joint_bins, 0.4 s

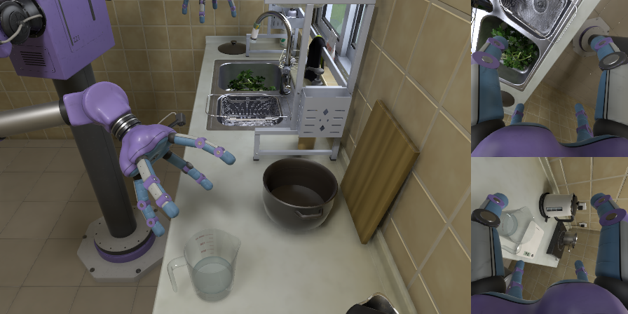R joints 0 72 113 46 -68 129, 660 -585 280, 78 -34 -52, -4 -86 52, 195, tips 0 -110 179, 110 0 179, 0 109 179, -110 0 179. L joints -1 137 118 -70 81 -93, 444 406 379, 0 0 -100, 0 -100 0, 195, tips 0 110 179, 110 0 179, 0 -110 179, -110 0 179. Camera 838 -1033 756, -15 77 -62, 98 19 0

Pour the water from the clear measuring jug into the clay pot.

139 132 114 188 106 144 255 128 128 128 128 128 128 128 128 128 128 128 128 128 128 128 128 128 128 255 128 128 128 128 128 128 128 128 128 128 128 128
